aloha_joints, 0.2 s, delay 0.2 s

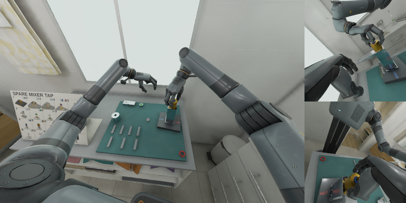R joints 80 22 -49 60 110 -108 -89, 568 11 211, -1 0 -100, -84 54 1, 49, tips 17 14 124, 26 79 125, 6 80 124, -13 40 66. L joints 42 46 -16 86 95 -72 -43, 660 177 205, 13 -32 -94, -35 87 -35, 47, tips 17 -15 124, 26 -78 125, 6 -78 125, -13 -41 66. Torso joints 638. Base. Head 15 43. Camera 131 21 599, 71 19 -68, 26 -97 0
[0.733, 0.799, -0.282, 1.504, 1.657, -1.249, -0.756, 0.49, 0.017, -0.015, 0.124, 0.026, -0.078, 0.125, 0.006, -0.078, 0.125, -0.013, -0.041, 0.066, 1.388, 0.390, -0.861, 1.039, 1.915, -1.881, -1.548, 0.51, 0.017, 0.014, 0.124, 0.026, 0.079, 0.125, 0.006, 0.080, 0.124, -0.013, 0.040, 0.066, 0.638, 0.000, 0.000, 0.000, 0.258, 0.743]

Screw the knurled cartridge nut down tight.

[0.733, 0.799, -0.282, 1.503, 1.657, -1.249, -0.756, 0.49, 0.017, -0.015, 0.124, 0.027, -0.078, 0.125, 0.006, -0.078, 0.125, -0.013, -0.041, 0.066, 1.383, 0.397, -0.861, 1.054, 1.913, -1.870, -1.523, 0.41, 0.017, 0.019, 0.124, 0.026, 0.074, 0.125, 0.006, 0.075, 0.124, -0.013, 0.040, 0.067, 0.638, 0.000, 0.000, 0.000, 0.258, 0.743]
